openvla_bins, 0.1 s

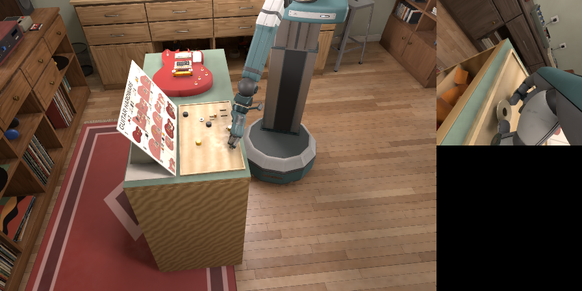R 50 -11 1193, -34 63 70, -8 72 -69, 18, tips 17 23 106, 17 68 108, 7 44 67. Base. Camera 1728, -2 -69 -72

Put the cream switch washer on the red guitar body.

126 119 125 128 129 129 40 128 128 128 128 128 128 128 128 128 128 128 128
